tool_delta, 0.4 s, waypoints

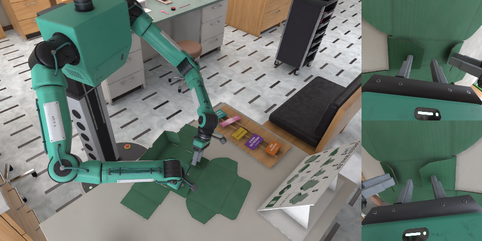R 20 984 645, 24 88 40, -46 47 -75, 42. L 80 984 745, -24 88 -40, -46 -47 -76, 42. Base. Camera 1014, 0 69 72, 100 -1 0

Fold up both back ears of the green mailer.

R500511458491500500501 L501488458509500500500
